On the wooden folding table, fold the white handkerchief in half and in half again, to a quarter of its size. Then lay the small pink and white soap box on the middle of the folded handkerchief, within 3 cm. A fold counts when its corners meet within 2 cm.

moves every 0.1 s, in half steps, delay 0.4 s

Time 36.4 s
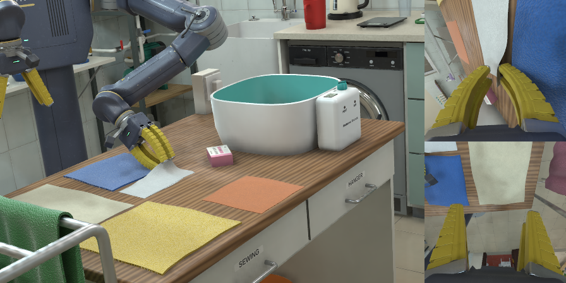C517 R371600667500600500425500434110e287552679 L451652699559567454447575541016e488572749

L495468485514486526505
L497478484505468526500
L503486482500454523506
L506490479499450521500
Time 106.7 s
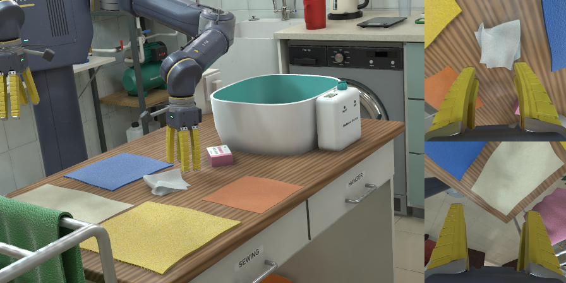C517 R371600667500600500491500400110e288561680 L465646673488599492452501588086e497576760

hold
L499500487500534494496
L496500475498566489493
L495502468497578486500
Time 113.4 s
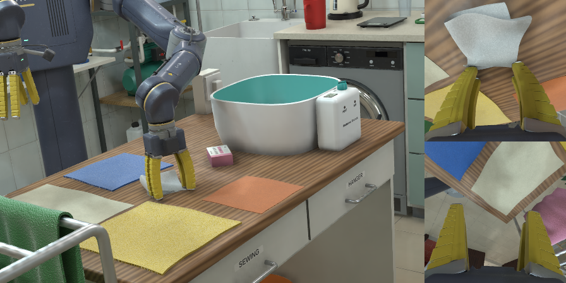C517 R371600667500600500491500400110e288561680 L459657655503600494588500547066e473584742

L503488499
L505470498501500498505
L507462498
L510468502500500500521
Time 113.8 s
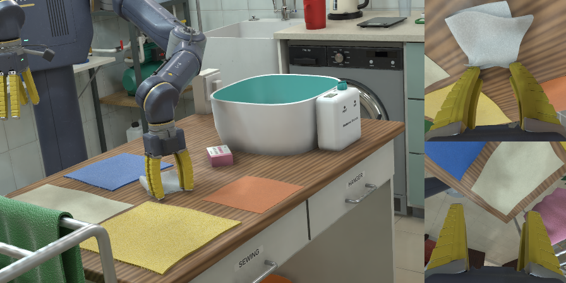C517 R371600667500600500491500400110e288561680 L458657654503600494588500547057e472584741

L518478504
L523486507500500500534
L524490509
L524492509
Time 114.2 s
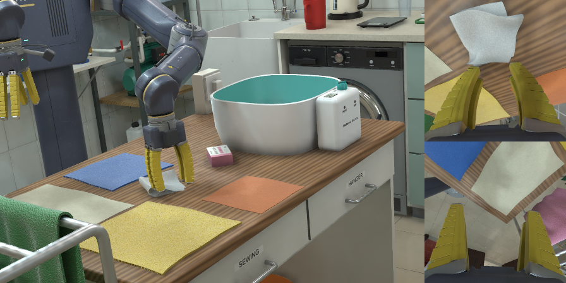C517 R371600667500600500491500400110e288561680 L460650655504600495588499547059e475581742

L515496506
hold
L500500500
hold
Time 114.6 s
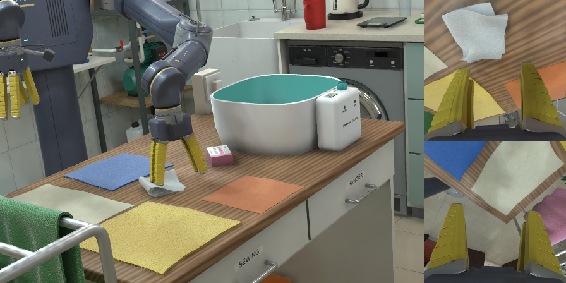C517 R371600667500600500491500400110e288561680 L465648656504600494588499547093e478580744

L499500502500498500483
L491500514505496504500
L483498528511494506466
L479496533514494509500
L477496532514494509460
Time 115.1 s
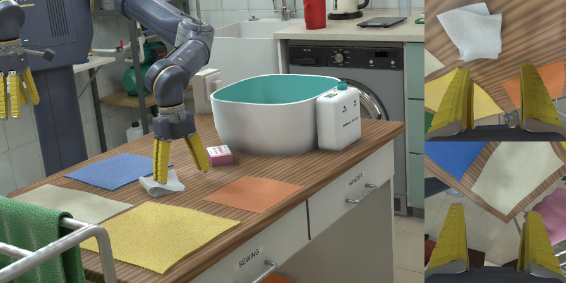C517 R371600667500600500491500400110e288561680 L465648656504600494588499547093e479580744

L477496532515494510460
L477496534515494510460
L477496532514494509460e506490500
L479498533514494507460
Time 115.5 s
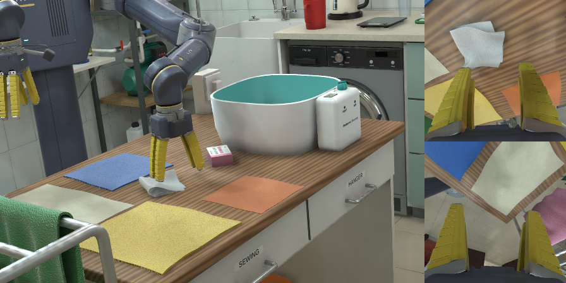C517 R371600667500600500491500400110e288561680 L461647663498600503586500551078e480579745

L480498531514494507500
L481502529512494509500
L486512520509496505500
L491522512
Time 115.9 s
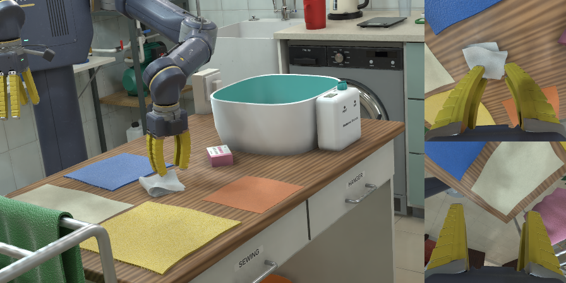C517 R371600667500600500491500400110e288561680 L457646670492599513584500555024e482578746

L492522510
L493518512
L491514514
L488512515
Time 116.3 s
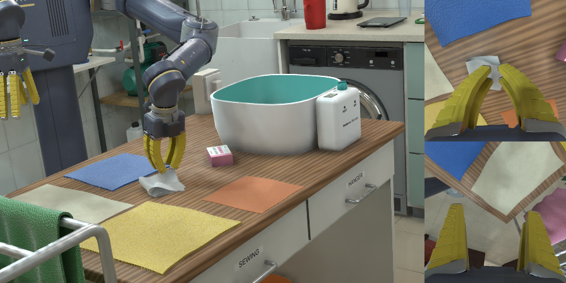C517 R371600667500600500491500400110e288561680 L453649674488597518582500557013e482579746

L490512515
L490512515
L491514514
L491514512
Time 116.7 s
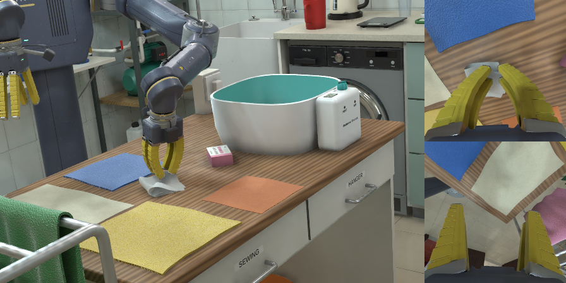C517 R371600667500600500491500400110e288561680 L451652677488597519582499557013e483582748

L494516511
L495514509
L496510505499500502497
hold
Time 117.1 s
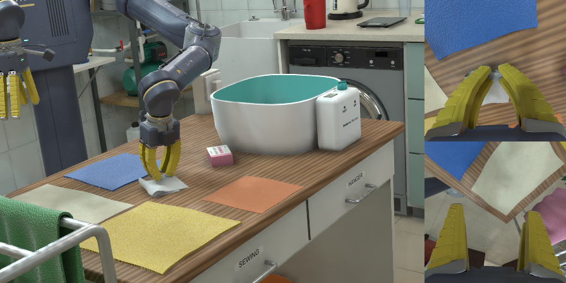C517 R371600667500600500491500400110e288561680 L449655680488597518582499557013e484584750

L500502500
hold
hold
hold
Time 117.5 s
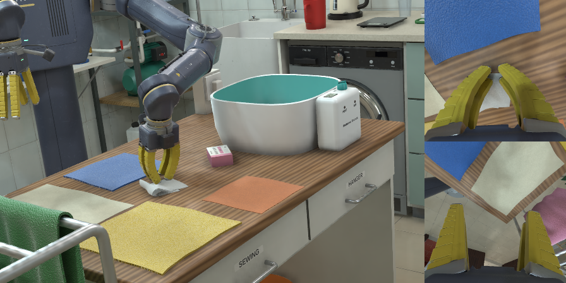C517 R371600667500600500491500400110e288561680 L449657681487598518582500557013e484585751

hold
L501480496
L504460491501500498512
L511458472495504496500
L515472454489508494529
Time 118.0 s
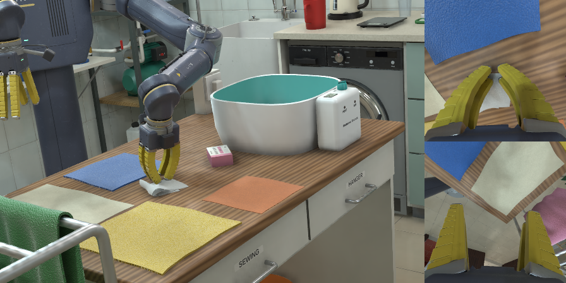C517 R371600667500600500491500400110e288561680 L449657681487597518582500557011e484585751

L519486439484510492500
L521494431481510489536
L523498427479512488500
L521498427479512488524
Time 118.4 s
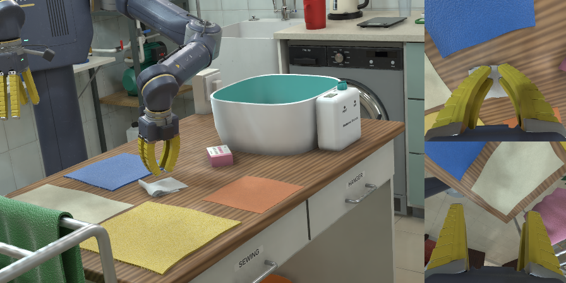C517 R371600667500600500491500400110e288561680 L451650676490598515583500555022e483581748

L519498432481510489500
L518498441483508489500
L513500464488506493500
hold
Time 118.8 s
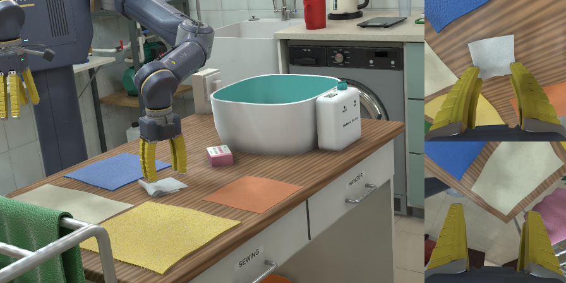C517 R371600667500600500491500400110e288561680 L455649661498600502588501548068e477581743

hold
L500500500
L498500499501500498481
hold
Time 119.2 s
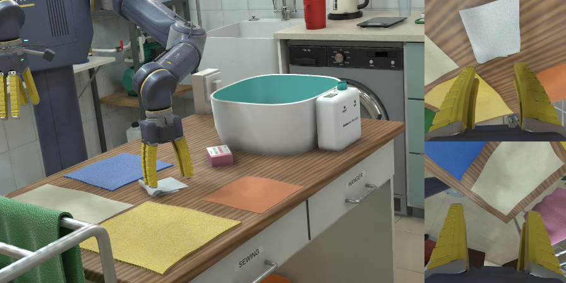C517 R371600667500600500491500400110e288561680 L458648653503600494590500544073e473580740

L497500497498500499465
L497502497494500500500
L494502498491500501500
L496506499
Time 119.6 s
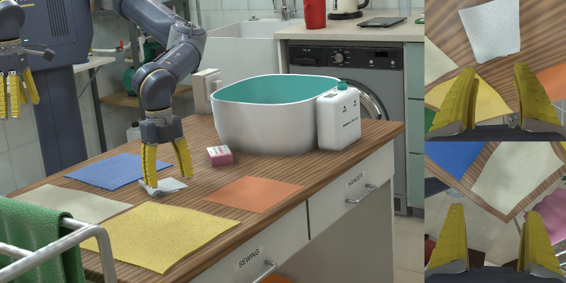C517 R371600667500600500491500400110e288561680 L457648653503600494590500544072e473580740

L500512500
L500516500
L500516500
L498516499
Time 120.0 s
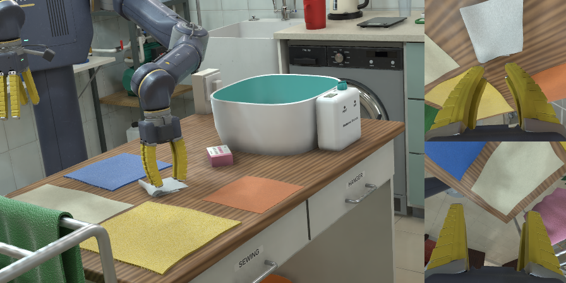C517 R372600667500600500491500400110e288561680 L457649652503599490590502544039e475582742

L500518500
L500516500
L500516500
L498516499
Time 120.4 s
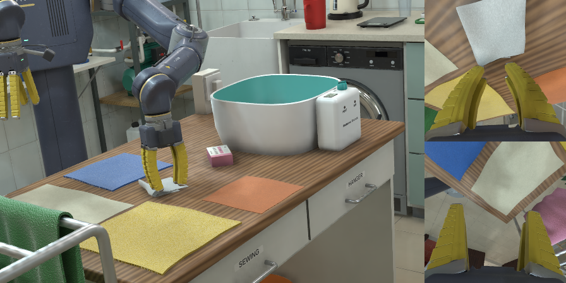C517 R371600667500600500491500400110e288561680 L457652652503599490590502544039e474583742

L500514500
L502508501
hold
L502504501
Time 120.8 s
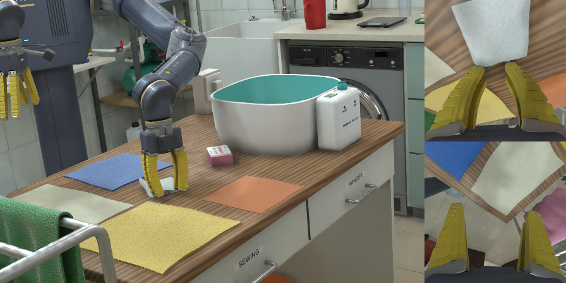C517 R371600667500600500491500400110e288561680 L456656652503599490590502544039e472585742

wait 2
L504504501500500500503
L505504504500498500507
L505504504
L505502504
hold
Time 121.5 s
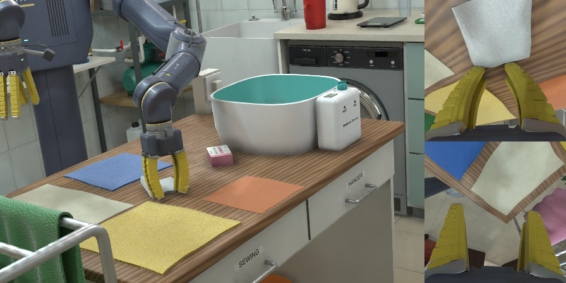C517 R371600667500600500491500400110e288561680 L457657652503599489590502544039e472586742

hold
hold
hold
L502502501
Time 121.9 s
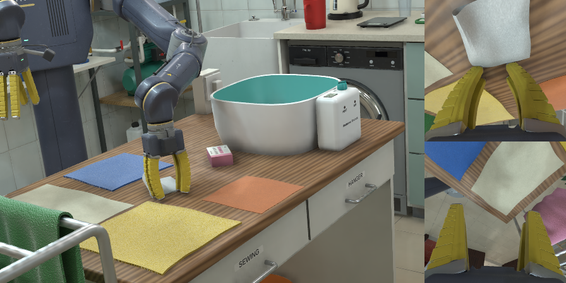C517 R371600667500600500491500400110e288561680 L458657653503599489589502545047e473586743

L502502501501498498503
L502502501501498498504
L501500503500498500500
hold
hold
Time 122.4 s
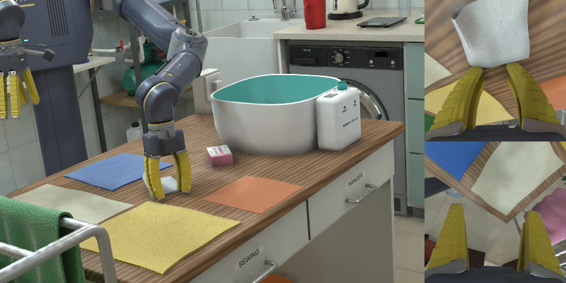C517 R371600667500600500491500400110e288561680 L458657653503599490589502545047e473586743

L500502500500500500497
hold
L500500500500500500508
hold
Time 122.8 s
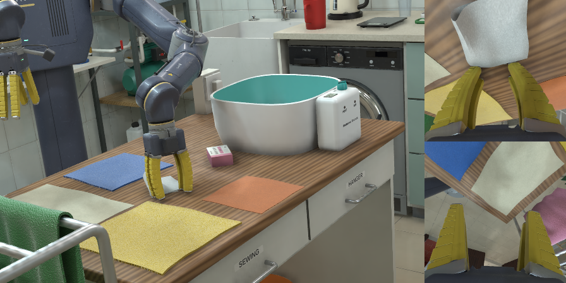C517 R371600667500600500491500400110e288561680 L458657653503599490589502546053e474586743

hold
hold
hold
hold
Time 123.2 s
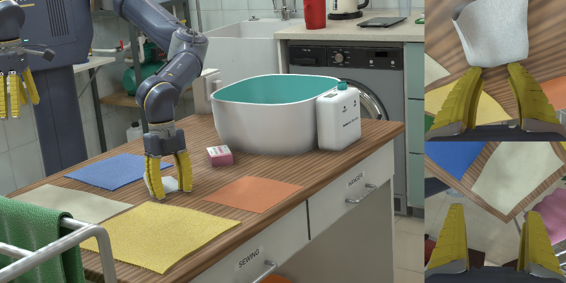C517 R371600667500600500491500400110e288561680 L458657653503599490589502546051e473586743

hold
L500490500
L499480502500500500515
L501474509504500501500
L503474516507500503531e513478500
L504472518510500502500
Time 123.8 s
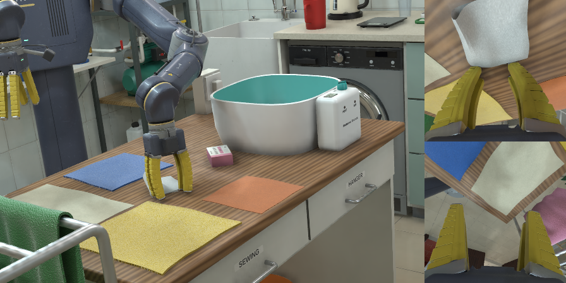C517 R371600667500600500491500400110e288561680 L458656653503599490589502546052e474586743

L502472522510500502539
L502474522509500504500
L503476520509500504500
L501486513
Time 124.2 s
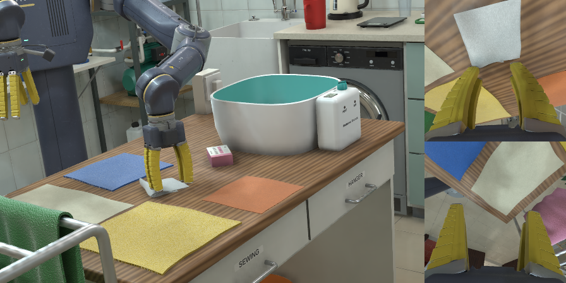C517 R371600667500600500491500400110e288561680 L459651656502600494589501546072e477582743

hold
hold
hold
L502502505500484500494
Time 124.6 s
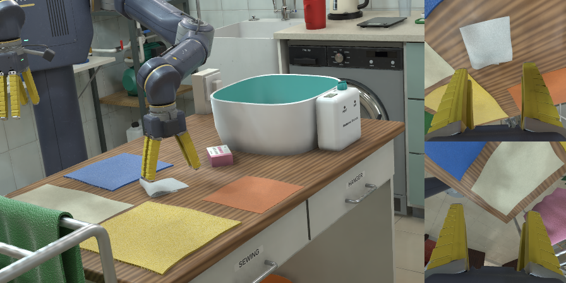C517 R371600667500600500491500400110e288561680 L459646660500600499589500546099e479579744

L504504512501468498489
L507504515501460498500
L503504514501460498484
L505504515501462498500
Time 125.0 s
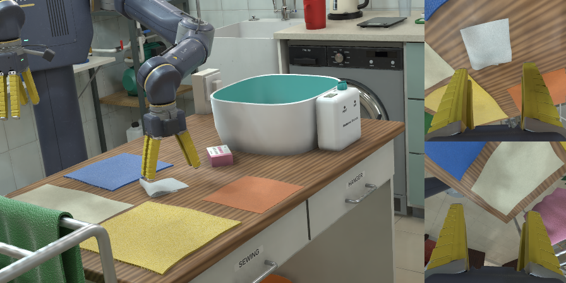C517 R371600667500600500491500400110e288561680 L459646660500600500587500550099e479579744

L505504515499462497491
L505504515499460497500
L505506515501460498494
L506506513501462498500
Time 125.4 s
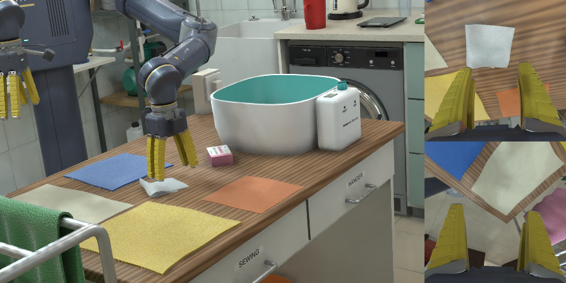C517 R371600667500600500491500400110e288561680 L460647664502600500569498573084e482579746

L506504513501462498494
L505504515501462498500
L505504515501460498494
L505504515501460498500
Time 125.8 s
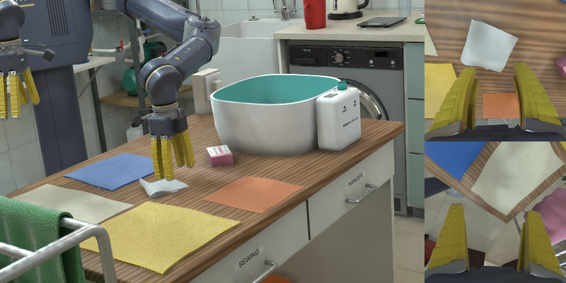C517 R371600667500600500491500400110e288561680 L461648667504600501545498589073e484578748

L505504515501462498494
L505506515499462497500
L506504513499460497494
L506504513501460498500
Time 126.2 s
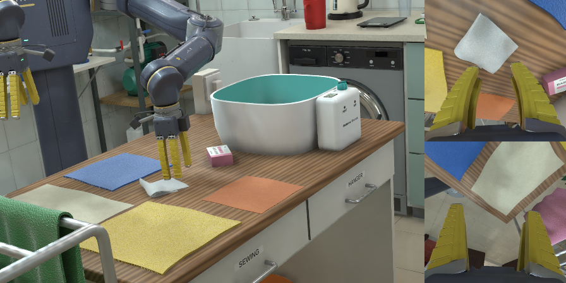C517 R371600667500600500491500400110e288561680 L462649670505600502517497599062e486578750

L503504514501462498494
L505506515501462498500
L505506515501462498493
L505506515501462498500
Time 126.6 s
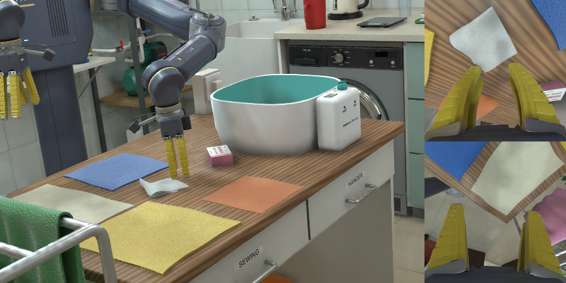C517 R371600667500600500491500400110e288561680 L464650673506600503487497599052e488577751

L504506512501462498497e506490502
L503510510501470498500
L502512507501480498500
L502516505
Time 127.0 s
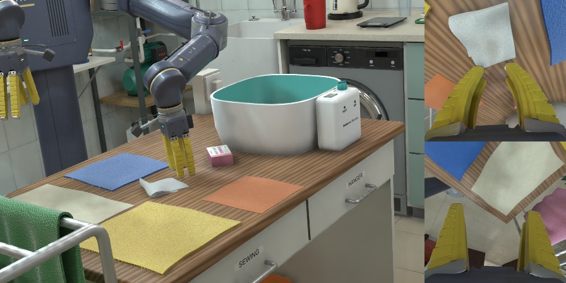C517 R371600667500600500491500400110e288561680 L465651676506600505460498592041e490576753

L501516503
L500518500500500500500
L498518499
L500512500
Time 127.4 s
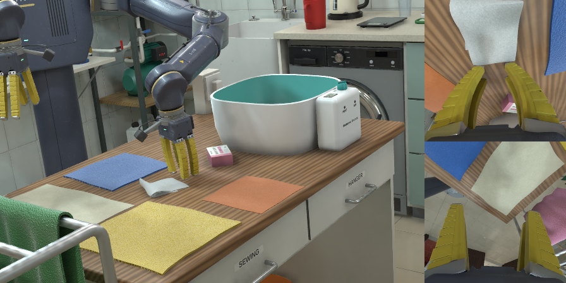C517 R371600667500600500491500400110e288561680 L465654678506600506446498584039e491576753

L500504500
L496502499
L495502496
L493502495
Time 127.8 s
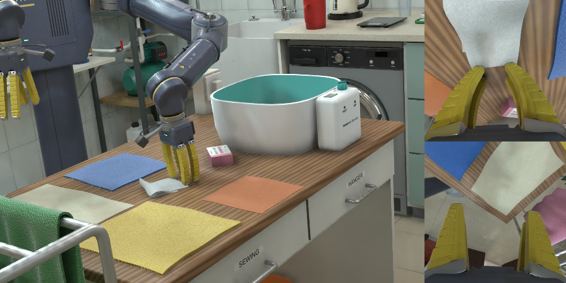C517 R371600667500600500491500400110e288561680 L465657678506600506446498584039e490578753

L491502495
L491502495
L493502495
hold
